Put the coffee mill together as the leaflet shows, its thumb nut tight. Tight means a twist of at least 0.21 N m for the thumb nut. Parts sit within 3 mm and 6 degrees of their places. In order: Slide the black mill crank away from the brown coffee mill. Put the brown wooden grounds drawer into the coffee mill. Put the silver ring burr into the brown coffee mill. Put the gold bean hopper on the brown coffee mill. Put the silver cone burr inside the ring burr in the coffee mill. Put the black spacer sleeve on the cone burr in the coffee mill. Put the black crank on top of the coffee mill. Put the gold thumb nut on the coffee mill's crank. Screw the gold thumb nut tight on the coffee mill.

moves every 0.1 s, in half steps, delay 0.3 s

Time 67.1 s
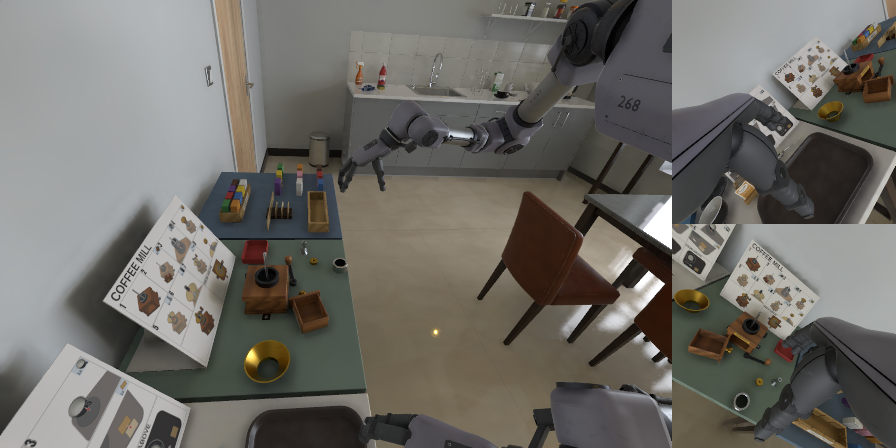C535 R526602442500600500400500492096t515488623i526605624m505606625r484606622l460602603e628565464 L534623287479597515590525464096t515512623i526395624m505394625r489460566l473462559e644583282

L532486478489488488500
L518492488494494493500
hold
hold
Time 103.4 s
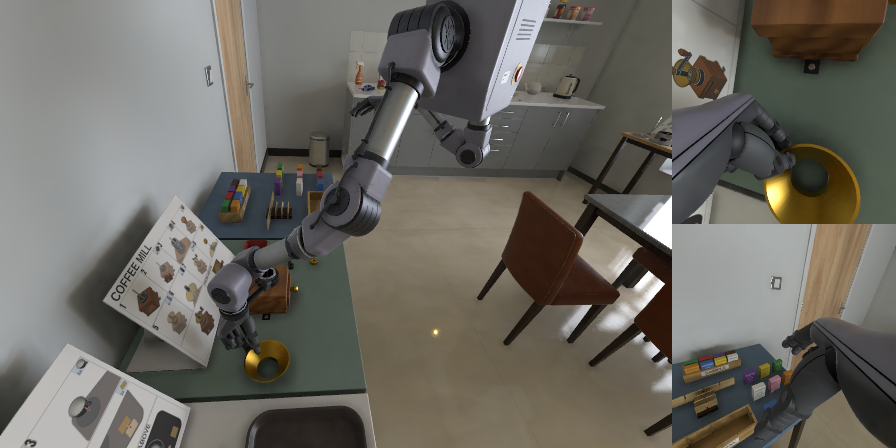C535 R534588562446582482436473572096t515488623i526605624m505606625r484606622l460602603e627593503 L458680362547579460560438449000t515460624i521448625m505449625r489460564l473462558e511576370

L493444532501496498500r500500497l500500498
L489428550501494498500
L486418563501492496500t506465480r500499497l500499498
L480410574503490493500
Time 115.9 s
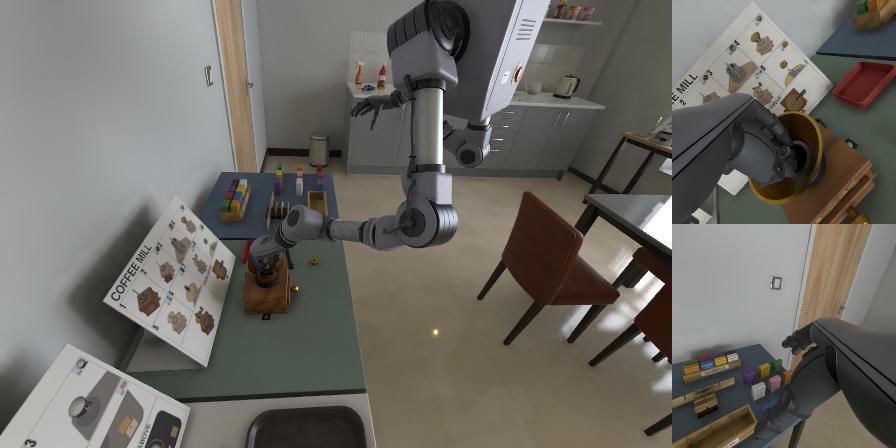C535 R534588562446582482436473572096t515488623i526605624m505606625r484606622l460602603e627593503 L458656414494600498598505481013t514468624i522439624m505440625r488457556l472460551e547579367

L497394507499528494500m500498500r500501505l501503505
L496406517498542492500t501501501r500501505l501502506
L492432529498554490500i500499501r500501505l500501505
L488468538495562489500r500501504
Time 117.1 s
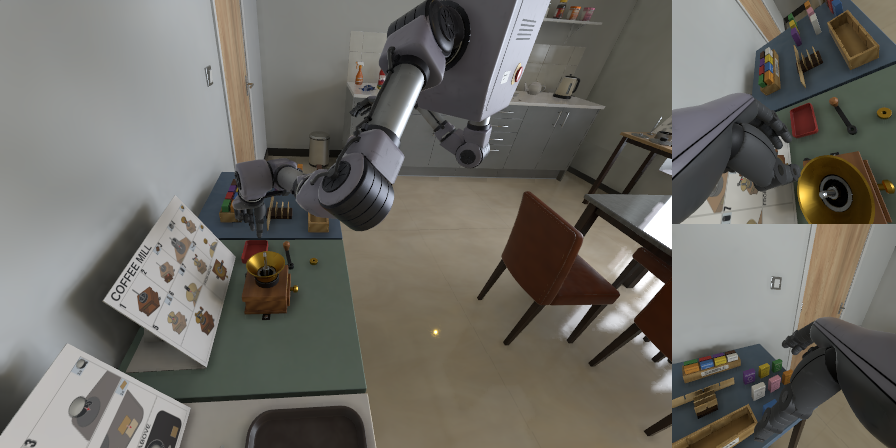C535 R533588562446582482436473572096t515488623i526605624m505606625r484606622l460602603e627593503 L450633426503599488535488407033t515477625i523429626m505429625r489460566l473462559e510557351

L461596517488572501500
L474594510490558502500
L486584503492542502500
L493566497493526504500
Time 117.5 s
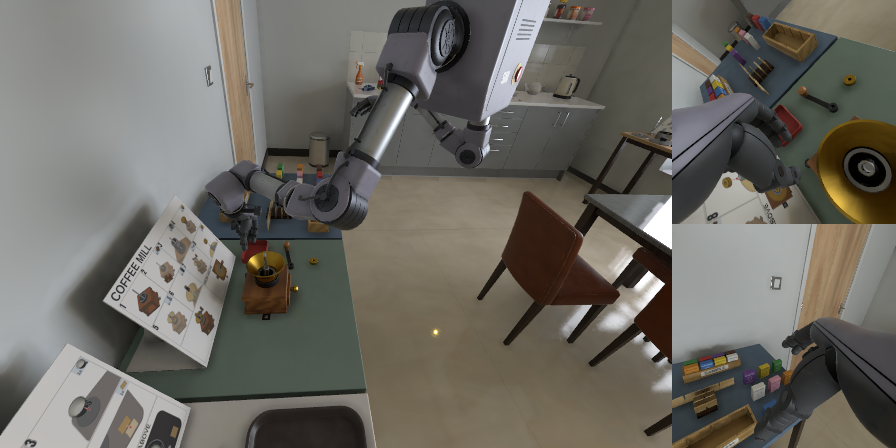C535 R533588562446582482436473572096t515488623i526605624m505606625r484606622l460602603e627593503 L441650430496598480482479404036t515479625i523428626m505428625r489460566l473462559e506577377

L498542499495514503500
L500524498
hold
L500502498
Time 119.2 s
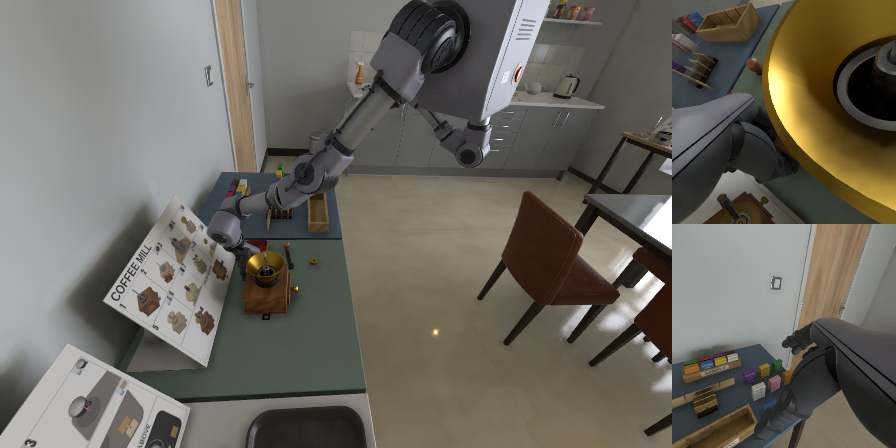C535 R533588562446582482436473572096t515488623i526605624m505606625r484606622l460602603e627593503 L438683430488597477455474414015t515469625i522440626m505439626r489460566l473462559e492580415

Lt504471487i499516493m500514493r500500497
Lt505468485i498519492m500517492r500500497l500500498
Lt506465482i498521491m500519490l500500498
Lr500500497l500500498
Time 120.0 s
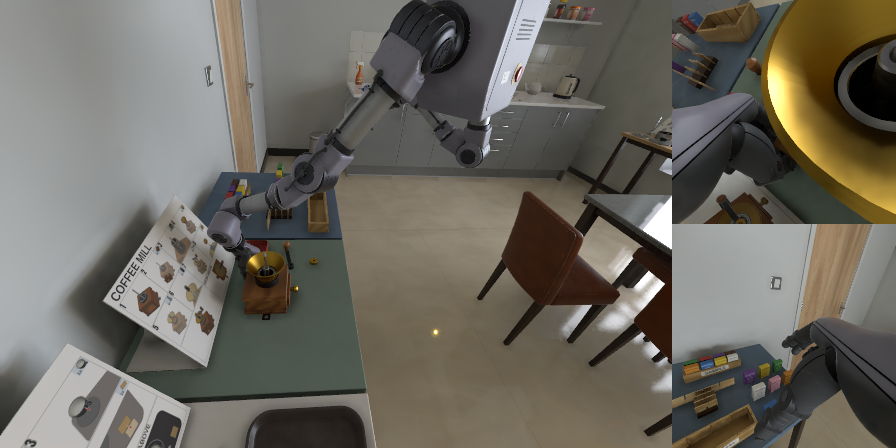C535 R533588562446582482436473572096t515488623i526605624m505606625r484606622l460602603e627593503 L438683431488597477455474414011t514465623i522440625m505439625r489460560l473462554e492580415

L493468504500492500500t505470486m500517491r500499498
L488448509502482500500t505471487m500517492r500499499l500499499
L480424513502464500500i499518493m500516492r500498499l500499499
L474400519502444500500t505472488
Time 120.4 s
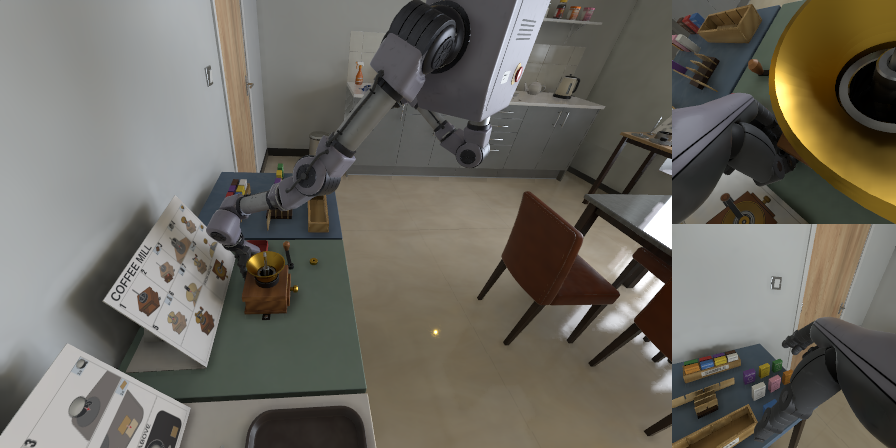C535 R533588562446582482436473572096t515488623i526605624m505606625r484606622l460602603e627593503 L438681431488597477456474414010t515464623i522440625m505439625r488459557l472461552e493581414

L477386514504428499500
L488382503506418499500t504473488
L512386483506414501500
L536398463504412501500t504474489i499517493m500515493
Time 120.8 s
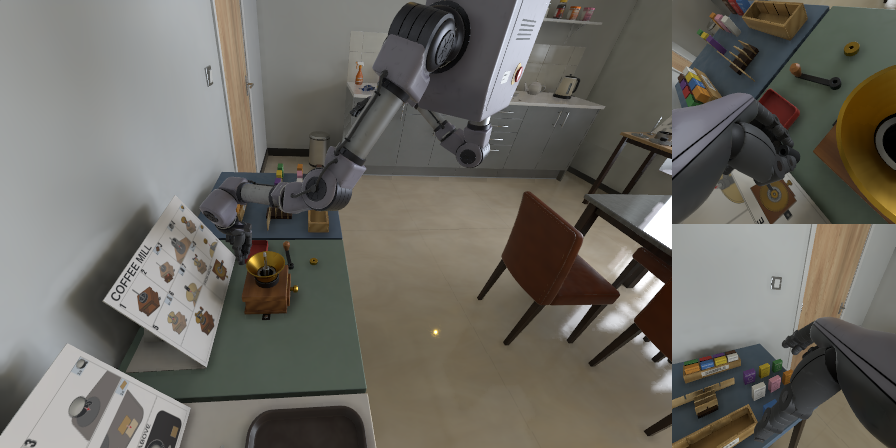C535 R533588562446582482436473572096t515488623i526605624m505606625r484606622l460602603e627593503 L433662434496597475485475404011t515465623i522440625m505439625r488457556l472460551e500583401

L556418448504414501500
L566444441504420501500
L572462440504426501500t504475489
L567482443505438503500
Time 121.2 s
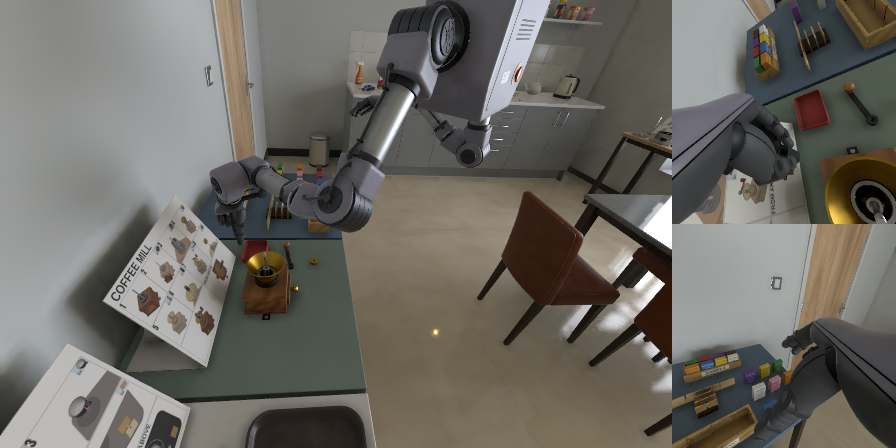C535 R534588562446582482436473572096t515488623i526605624m505606625r484606622l460602603e627593503 L438639429509597480546478414011t515465623i522440625m505439625r488457556l472460551e508577375

L556496452505448503500
L538504469502466501500
L521506483500482500500t503473488m500515492
hold
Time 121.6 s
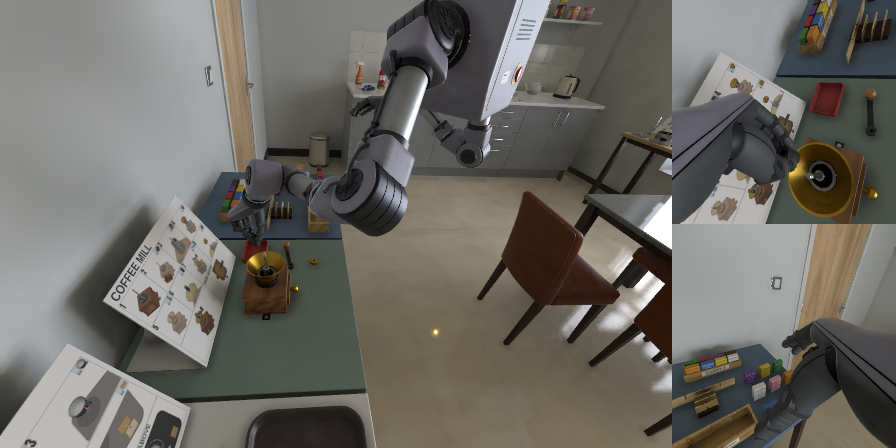C535 R533588562446582482436473572096t515488623i526605624m505606625r484606622l460602603e627593503 L453632417515598489583481447011t515465623i522440625m505439625r488457556l472460551e516559350

L501502498
hold
hold
L501500498500500502500
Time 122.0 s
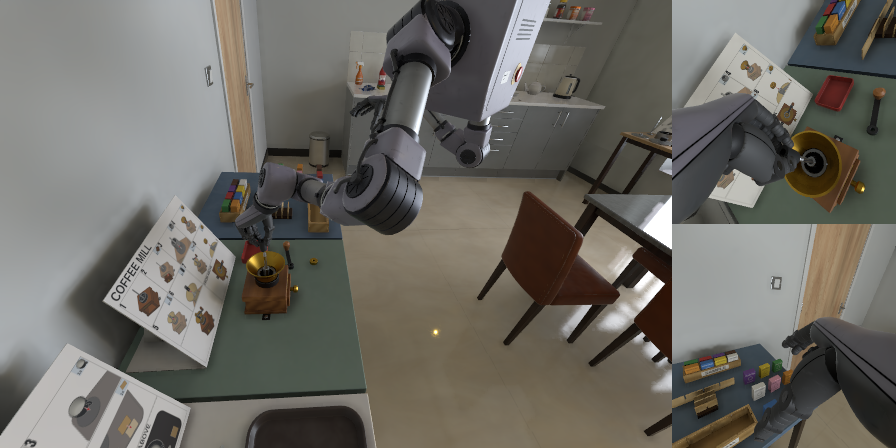C535 R534588562446582482436473572096t515488623i526605624m505606625r484606622l460602603e627593503 L457633414516598492589482457011t515465623i522440625m505439625r488457556l472460551e519554346

L502500500501500504500
L504502499504500507500
L504504501504500509500
L504504499504500509500
L504504501505500511500
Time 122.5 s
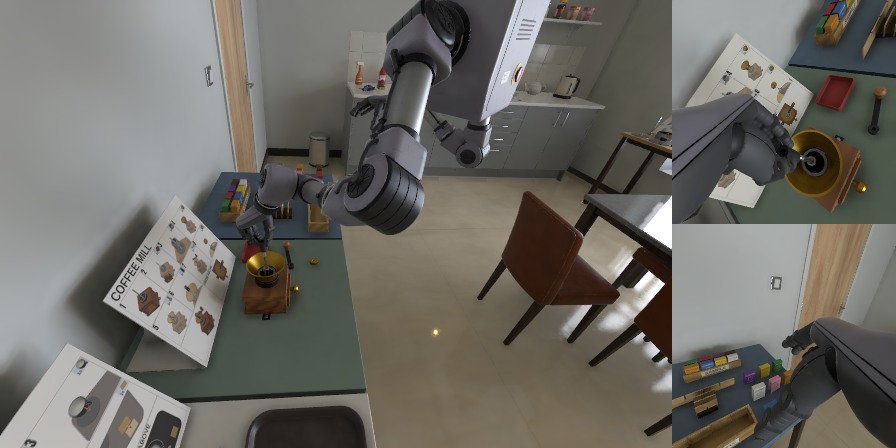C535 R533588562446582482436473572096t515488623i526605624m505606625r484606622l460602603e627593503 L457633414515599492589483457011t515465623i522440625m505439625r488457556l472460551e520555346

L504504499505500511500
L504508499504500509500
L502512500
L502520500500500502500
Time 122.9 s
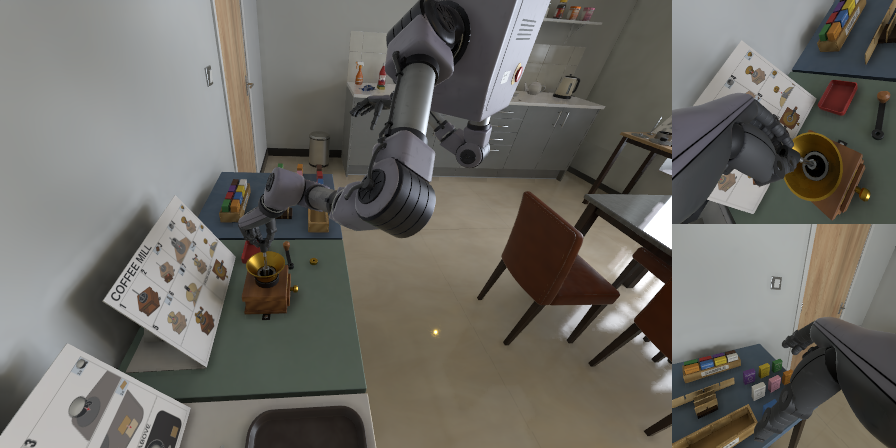C535 R533588562446582482436473572096t515488623i526605624m505606625r484606622l460602603e627593503 L458634414507600495590491457011t515465623i522440625m505439625r488457556l472460551e525556345

L500534500500500502500t504474489m500516492
L500548500
L500554502
L498554500
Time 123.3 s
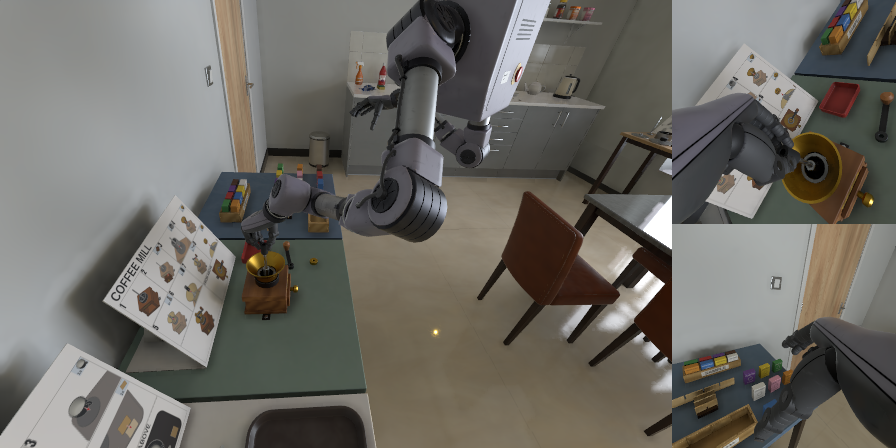C535 R533588562446582482436473572096t515488623i526605624m505606625r484606622l460602603e627593503 L458637414503600497590496457011t515465623i522440625m505439625r488457556l472460551e530559347

L498538500
L500520500
hold
hold
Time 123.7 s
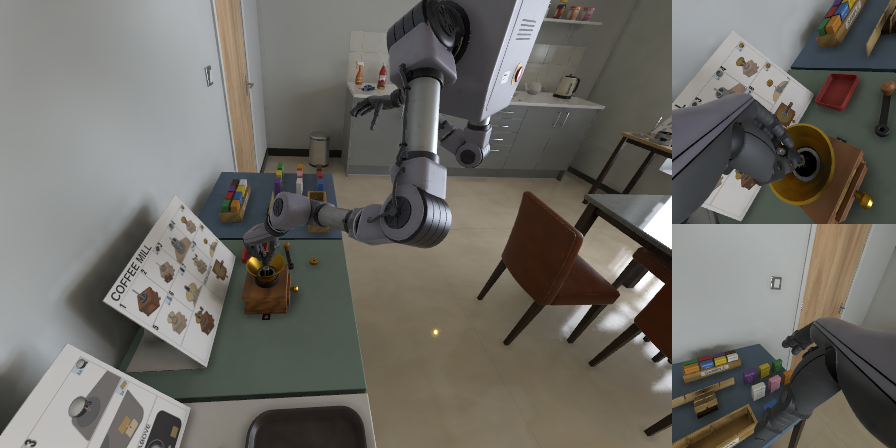C535 R534588562446582482436473572096t515488623i526605624m505606625r484606622l460602603e627593503 L458648414503600497590496457011t515465623i522440625m505439625r488457556l472460551e537570356

hold
L500502500t501486495i499508497m500508496
Lt501500500i500501500m500501500
Lt500501500i500499500m500499500
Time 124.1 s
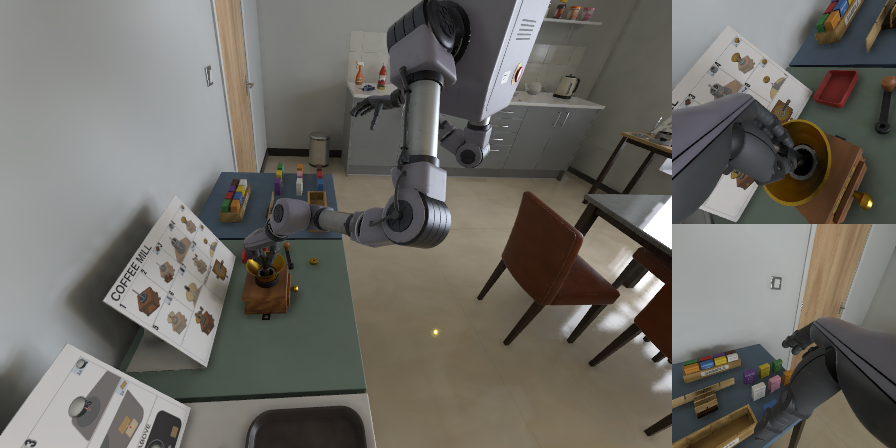C535 R534588562446582482436473572096t515488623i526605624m505606625r484606622l460602603e627593503 L458650414503600497590497457011t515465623i522440625m505439625r488457556l472460551e538572357

hold
L503496503500498500500t500500499i500499500m500499500
L505490513500494500500t500499500
L512482534500488500500t500503500i500496500m500496500
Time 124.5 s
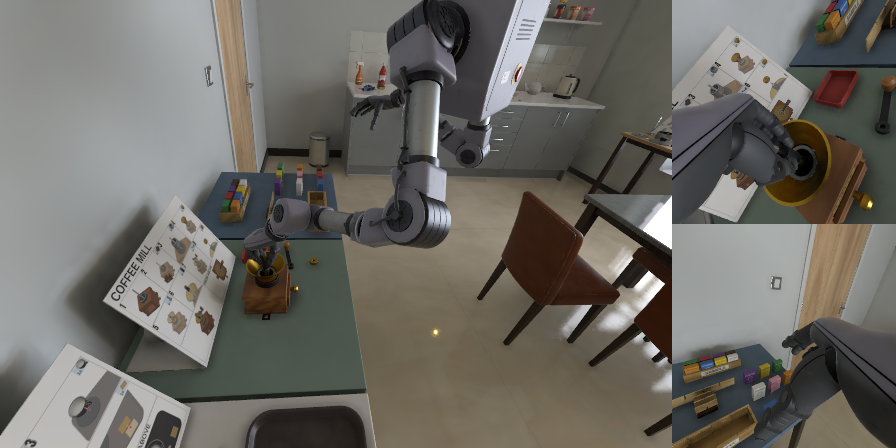C535 R533588562446582482436473572096t515488623i526605624m505606625r484606622l460602603e627593503 L458650414503600497590497457014t516467624i522439626m505438625r488457556l472460551e538572358

L520480557500480502500t500507500i501493499m500492499r500502504l500501503
L529488579500470502500t500511501i501490500m500490500r500503506l500501504
L535496597502462501500t500511500i501490500m500490500r500503507l500501505
L536512602502458501500m500495500r500501506l500501505
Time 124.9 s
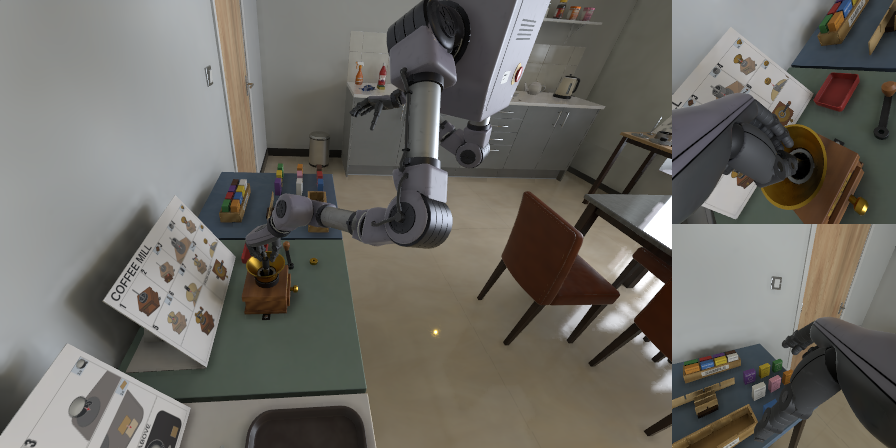C535 R533588562446582482436473572096t515488623i526605624m505606625r484606622l460602603e627593503 L459648417503600498592497461016t516468624i522438626m505436625r488457556l472460551e541574360

L534532593500456502500t500504500m500498500r500500504l500501504
L527556572500456502500l500501503
L520574551500460502500i500499500r500500501
L511580528499464502500r500500501
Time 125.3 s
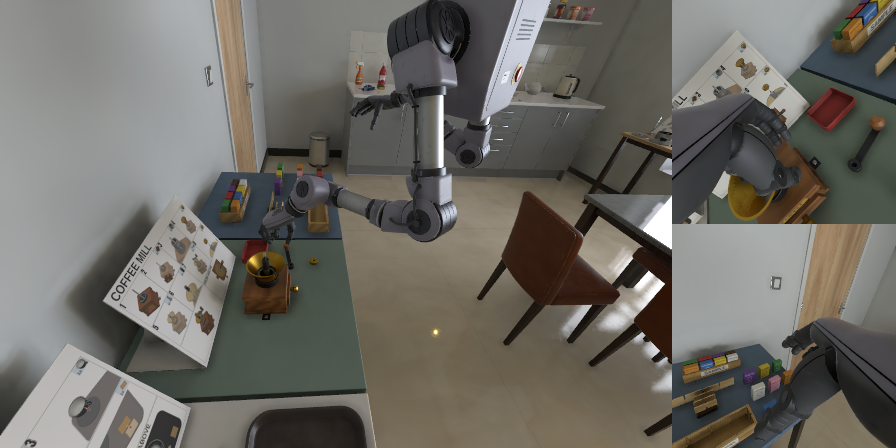C535 R534588563446582482436473572096t515488623i526605624m505606625r484606622l460602603e627593503 L466648437502600500599498487040t515480624i523426625m505425625r489460563l473461556e557588389

L503576514500472502500l500500501
L499558504500482502500
L500534498500490500500
L500516498500494500500
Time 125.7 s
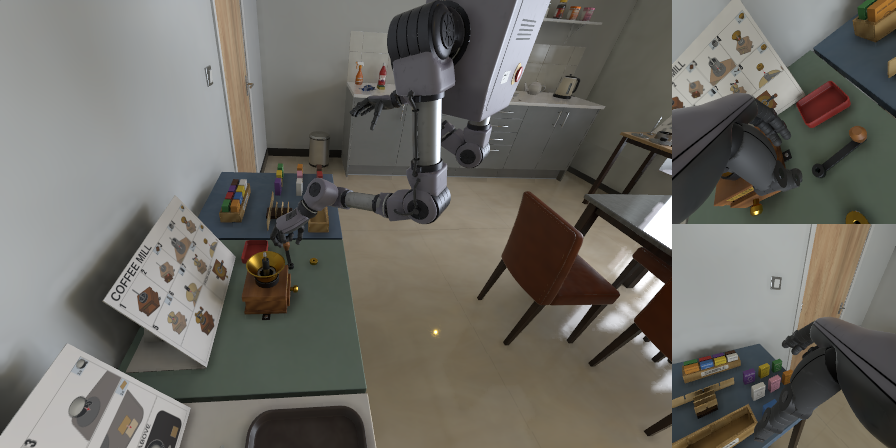C535 R534588562446582482436473572096t515488623i526605624m505606625r484606622l460602603e627593503 L470662449500600500598500518042t515482624i523425625m505425625r489460565l473462559e561592411

hold
L500500500
hold
L502502500
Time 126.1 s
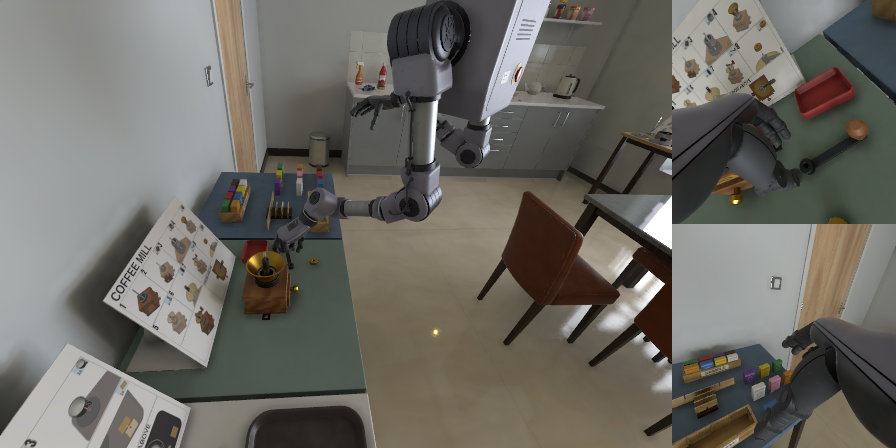C535 R534588562446582482436473572096t515488623i526605624m505606625r484606622l460602603e627593503 L470671449500600500596500527042t515482624i523425625m505425625r489460566l473462560e557593413

L502520500
L504540499t500499500i500502500m500502500
L504556499t500495500i500505500m500505500
L503566497500502500500t500492500i499508500m500508500
L501552498t500489500i499510500m500510500
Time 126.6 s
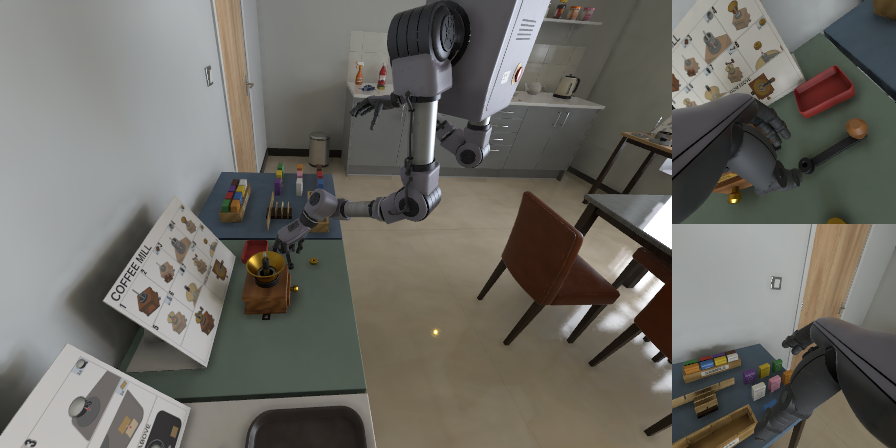C535 R534588562446582482436473572096t515488623i526605624m505606625r484606622l460602603e627593503 L471673449500600500596500527042t515482624i523425625m505425625r489460566l473462560e557593414

L500528500t500490500i499511500m500511500
L498512500t500490500i499511500m500510500
L500504500t500497500i500501500m500505500
Lt501493498i500503499m500502499
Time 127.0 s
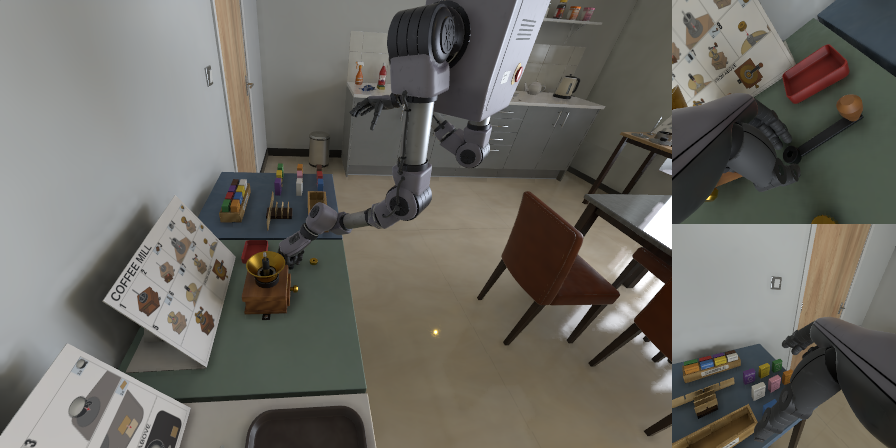C535 R533588562446582482436473572096t515488623i526605624m505606625r484606622l460602603e627593503 L471685449500600499596500527027t515474624i522432625m505433625r489460566l473462560e551594415

Lt502477491i499510496m500508495r500500498l500500498
Lt504465483i499519492m500516491r500500497
Lt505463481i498521491m500518490l500500497
Lt505464482i498522491m500520490r500500497
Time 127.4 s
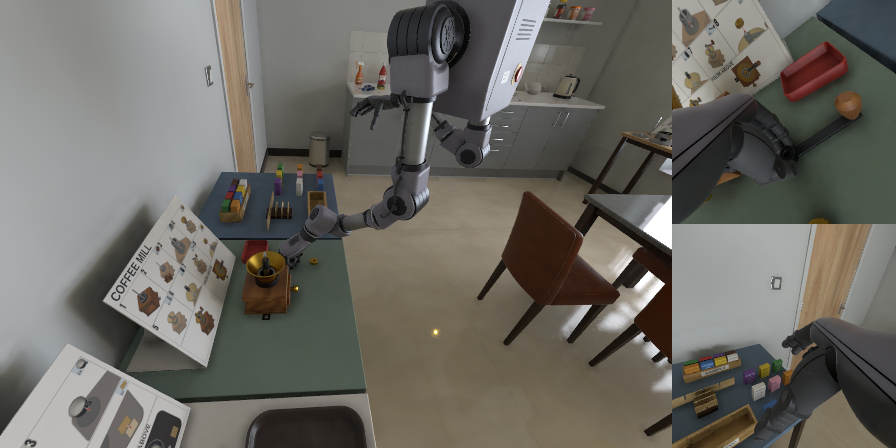C535 R533588562446582482436473572096t515488623i526605624m505606625r484606622l460602603e627593503 L471686449500600500596500527018t515471625i522437626m505439626r489460566l473462560e550594416

Lr500500497l500500498
Ll500500498
Lr500500497l500500498
L500498500
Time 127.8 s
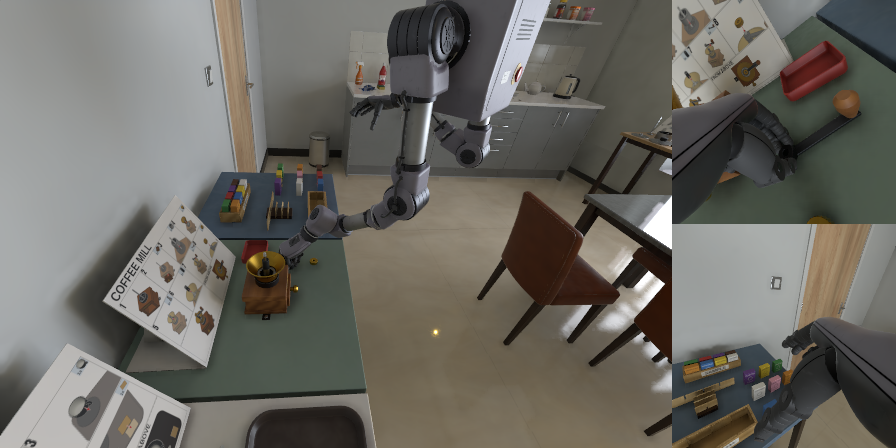C535 R533588562446582482436473572096t515488623i526605624m505606625r484606622l460602603e627593503 L471686449500600500596500527014t515467623i522438625m505439625r489460563l473462557e550594416

L500490500r500499497l500499498
L498478499
L497454497
L496432491502500500500r500499499l500499498
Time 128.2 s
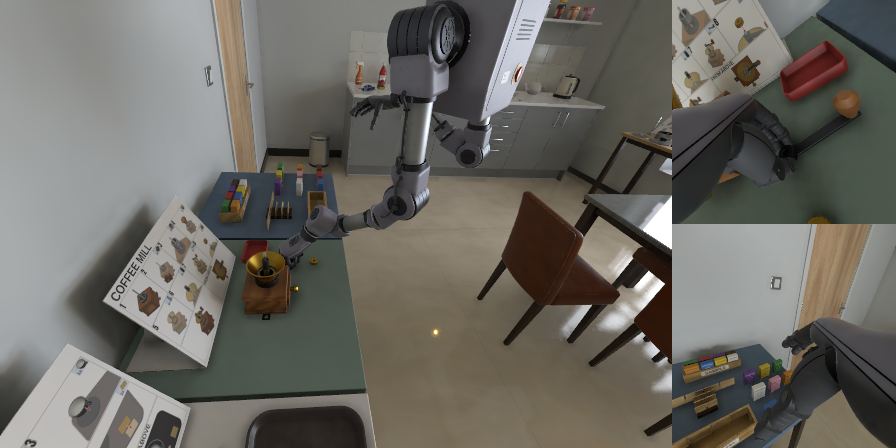C535 R533588562446582482436473572096t515488623i526605624m505606625r484606622l460602603e627593503 L471686449500600500596500527014t515467624i522438625m505439625r489460559l473462555e550594416

L494414483504502501500
L490398474504502501500
L483388461506502501500
L476384452509504502500
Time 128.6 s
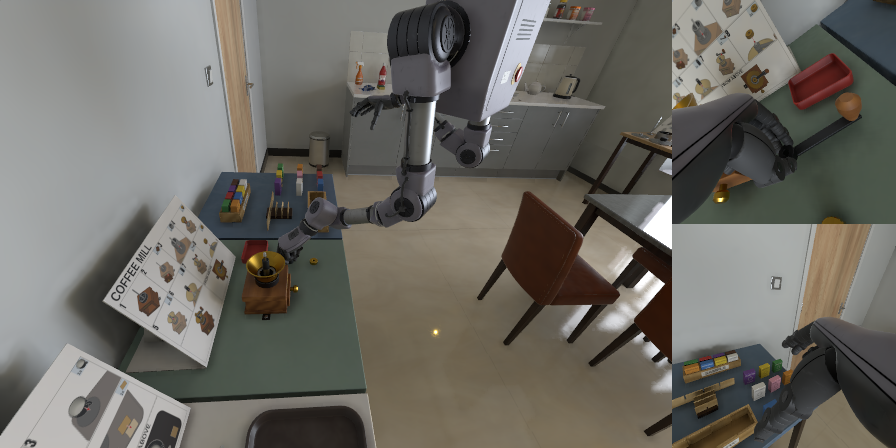C535 R534588563446582482436473572096t515488623i526605624m505606625r484606622l460602603e627593503 L471677448500600500596500527014t515467624i522438626m505439625r488458557l473461553e555593413

L477388448509504502500
L477394444509504502500
L472420433509504502500
L469452421509504502500
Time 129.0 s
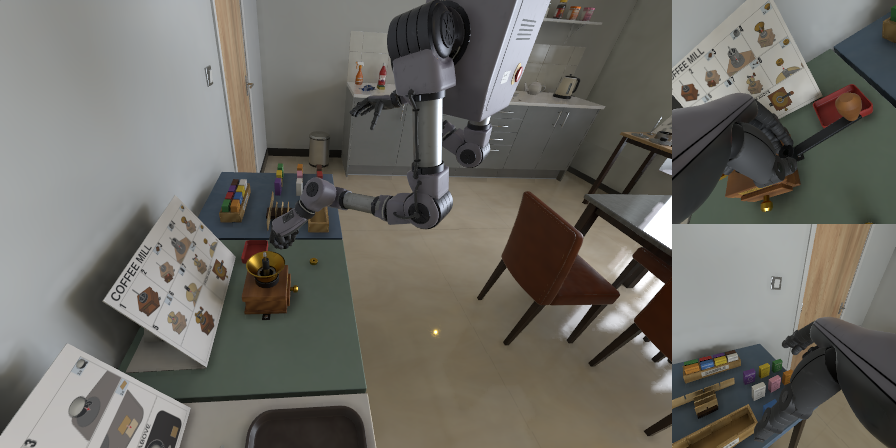C535 R534588563446582482436473572096t515488623i526605624m505606625r484606622l460602603e627593503 L467653440499600505597500524014t515467624i522438626m505439625r488458557l472460551e560591401

L468480417507504503500
L470502427506504501500
L480510449504502501500
L487508470
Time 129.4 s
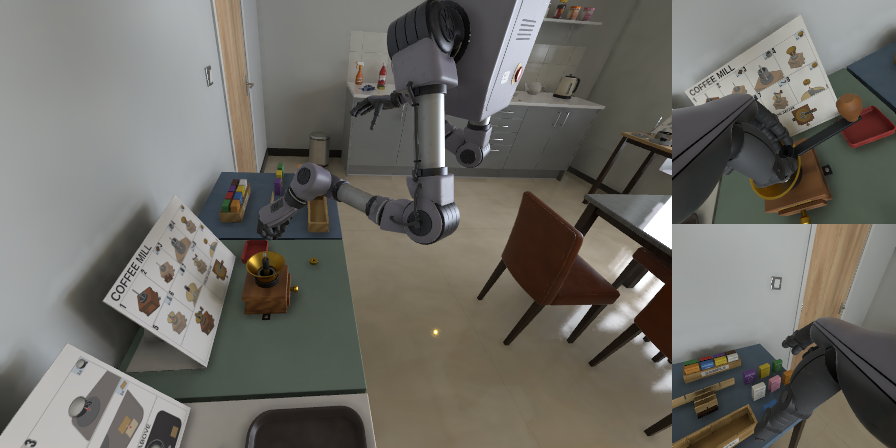C535 R534588563446582482436473572096t515488623i526605624m505606625r484606622l460602603e627593503 L462636426498599512598500521014t515467624i522438626m505439625r488458557l472460551e552583375

L495506489
hold
hold
hold
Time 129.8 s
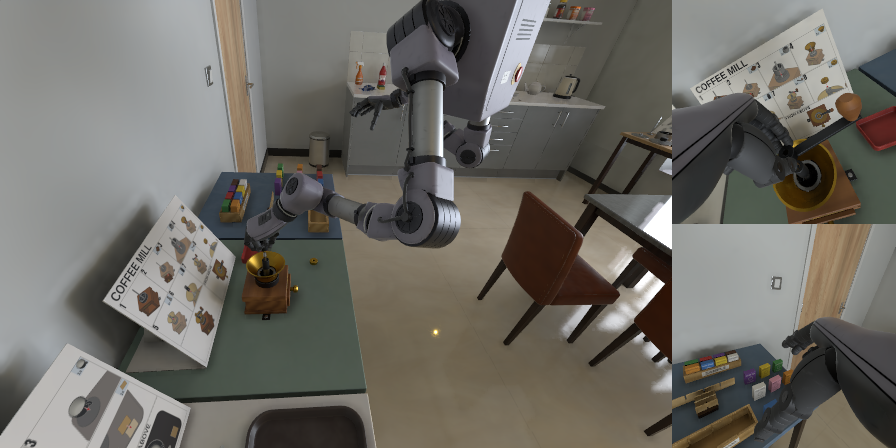C535 R533588562446582482436473572096t515488623i526605624m505606625r484606622l460602603e627593503 L457637414497599515598500520014t515467624i522438626m505439625r488458557l472460551e542571357

hold
L502498501499500502500
L504498501495500503500
L504500501493500504500
L502500501493500504500
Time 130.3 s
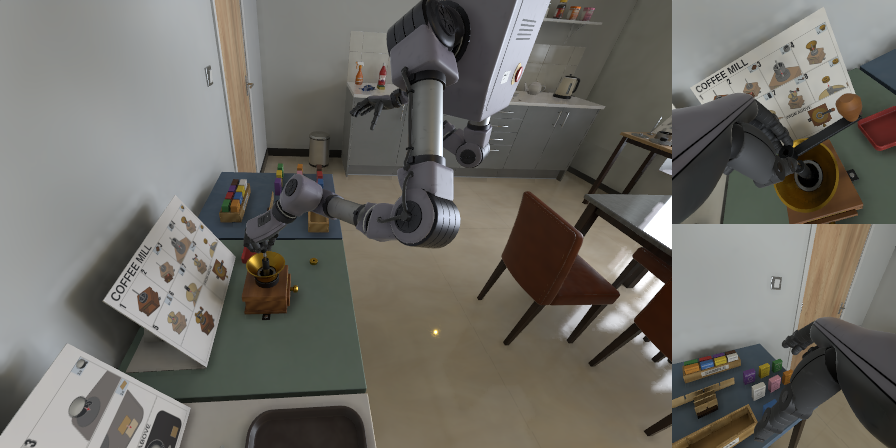C535 R534588562446582482436473572096t515488623i526605624m505606625r484606622l460602603e627593503 L457637414497599515598500520014t515467624i522438626m505439625r488458557l472460551e542571357

L504502499493500504500
L504506501493502504500
L502510501
L500516502499500502500t506465483r500499499l500499499
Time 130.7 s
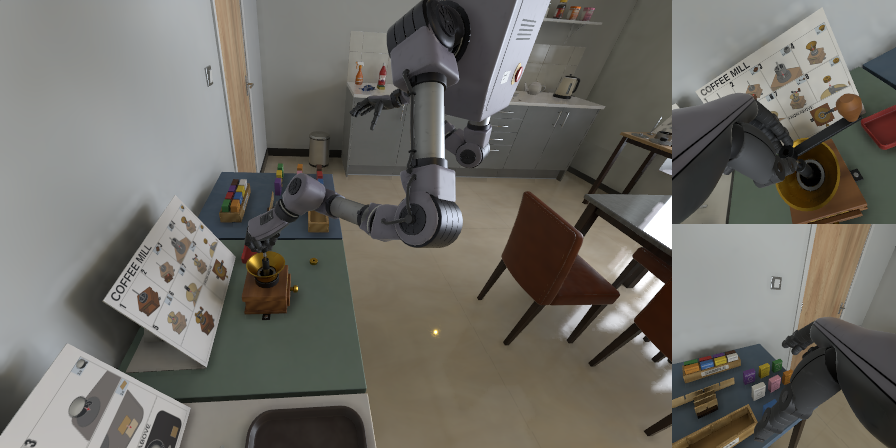C535 R534588562446582482436473572096t515488623i526605624m505606625r484606622l460602603e627593503 L458637414494599510598504520014t515467624i522438626m505439625r488458557l472460551e545574360

L498520500
L500524500
L502524500
L502522500
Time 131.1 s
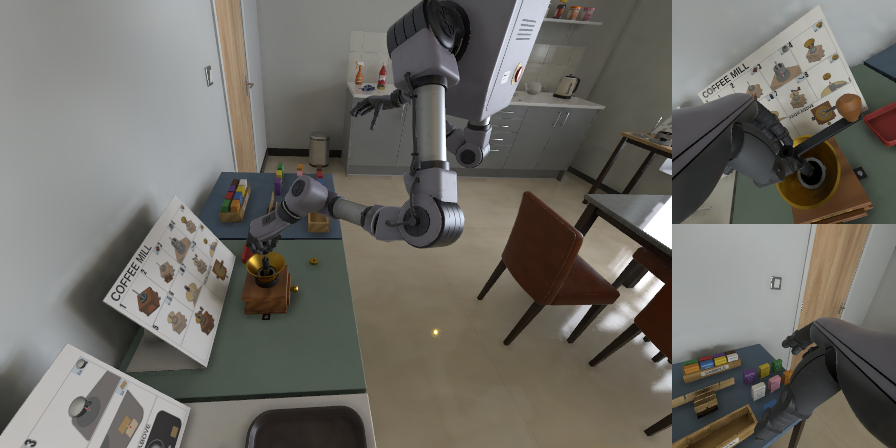C535 R533588562446582482436473572096t515488623i526605624m505606625r484606622l460602603e627593503 L458639414492600506598506519014t515467624i522438626m505439625r488458556l472460551e548576363

L500516500
L500508500
hold
hold
